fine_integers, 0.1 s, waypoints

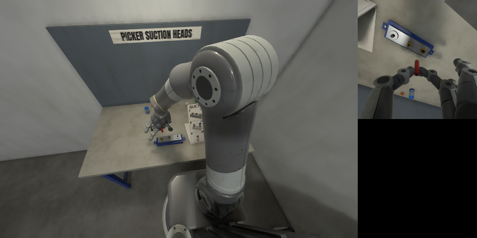R 472 208 163, 17 10 -98, -47 88 1, 9, tips 0 -18 175, 30 97 176, 0 14 178, -30 95 176. Base. Head -7 52. Camera 15 148 817, 62 -8 -78, -12 -99 0
47239,20836,16264,-7189,28620,838,885,0,-1846,17547,3034,9682,17575,0,1370,17767,-3034,9489,17640,0,0,0,-1214,8992

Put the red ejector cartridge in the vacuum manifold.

45160,21971,12696,-7978,28111,1185,0,0,-1335,17308,3034,9645,17592,0,366,17286,-3034,9453,17656,-1,1,10,-1142,9007
